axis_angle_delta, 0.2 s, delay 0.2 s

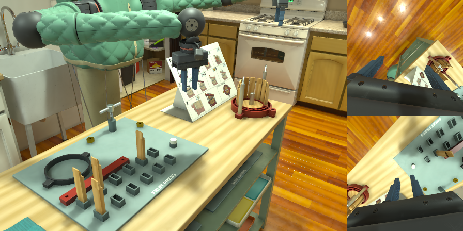R 851 -347 257, 0 1 -100, -40 -92 -1, 28. L 810 491 363, 0 0 -100, 51 -86 0, 110. Base. Camera 1396 -1097 615, -57 69 -45, 77 63 0

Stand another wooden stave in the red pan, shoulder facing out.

right position: -1.8 -11.8 0.1; rotation: -0.04 0.02 1.00 8.6
left position: 0.0 0.0 0.0; rotation: -0.95 0.29 -0.11 0.1
base: 0.0 0.0 0.0
